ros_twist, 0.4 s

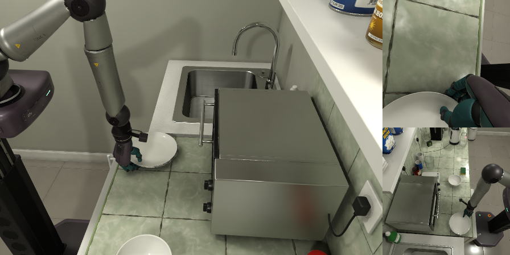R 432 72 28, 34 54 -77, -41 -65 -64, 7, tips 16 45 121, 21 67 125, 4 67 125, -13 67 121, -27 65 109. Camera 681 -711 820, -5 78 -62, 100 7 0

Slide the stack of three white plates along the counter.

twist: {linear: {x: -0.020, y: -0.057, z: 0.001}, angular: {x: 0.00, y: -0.01, z: 0.04}}
gripper: {position: 0.000}
thumb: {thumb_x: 0.000, thumb_y: 0.000, thumb_z: 0.000}
index: {index_x: 0.000, index_y: 0.000, index_z: 0.000}
middle: {middle_x: 0.000, middle_y: 0.000, middle_z: 0.000}
ring: {ring_x: 0.000, ring_y: 0.000, ring_z: 0.000}
little: {little_x: 0.000, little_y: 0.000, little_z: 0.000}
